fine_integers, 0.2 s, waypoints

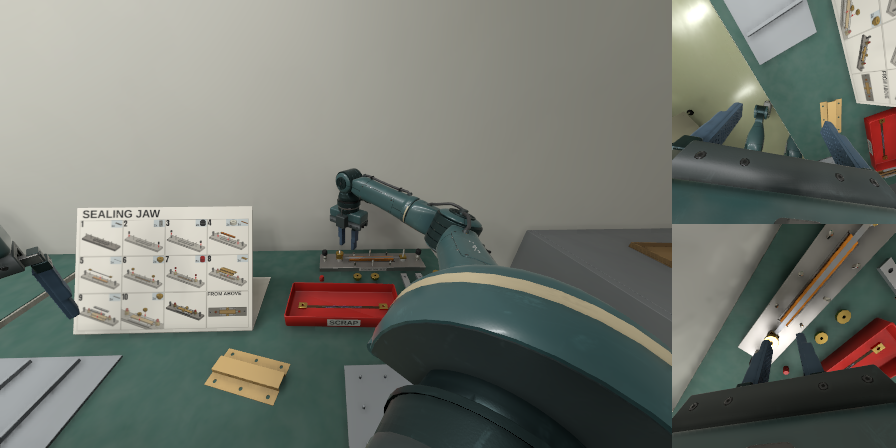R 441 -576 920, 0 -1 -100, -100 -3 0, 34. L 479 44 1087, 0 0 -100, 0 -100 0, 110. Base. Head -51 28. Camera 87 -71 1314, 55 -69 -47, -78 -63 0
44098,-57568,91955,22445,-21869,26,3435,47894,4355,108743,31412,4,-11,11000,0,0,0,-8952,4844

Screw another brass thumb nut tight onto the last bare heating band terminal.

39243,-60036,92880,24947,-18962,-90,3435,47866,4342,108760,31414,4,-1,11000,13,23,2,-8944,4841
